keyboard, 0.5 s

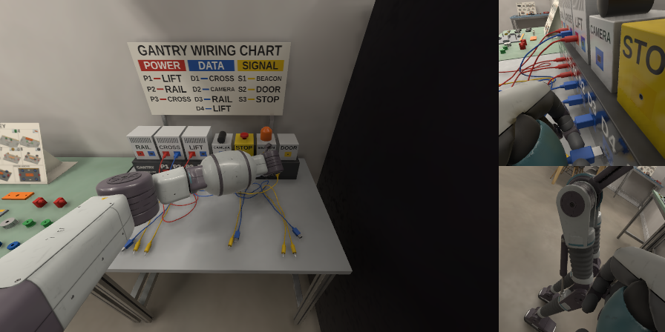R 471 594 -227, 0 100 -4, -100 0 2, 12, tips 24 36 133, 26 81 136, 8 54 93. L -52 561 649, -7 88 47, 100 8 0, 3, tips 25 -40 133, 27 -72 136, 9 -56 78. Base. Head 0 37. Camera 606, 0 60 80, 100 0 0

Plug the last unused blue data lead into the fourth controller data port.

R> x1 L> d1 f1 w10 x3
